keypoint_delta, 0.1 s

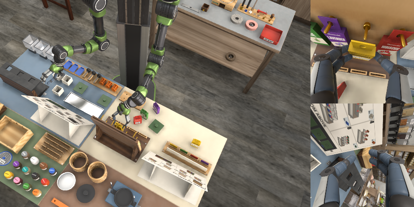R -610 1546 1002, -60 50 -63, -35 -86 -36, 32, tips 0 -25 145, 12 23 146, -12 24 147. L -114 1669 764, -25 75 -61, -92 1 39, 50, tips 0 33 145, 12 -36 147, -12 -31 146. Base. Camera 2602, 7 87 49, 100 -8 0

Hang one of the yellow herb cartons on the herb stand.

R500500500502504502499496499t500500500i500500500m500500500 L499501498513500494486500506t500490498i500512498m500506499 B500500500
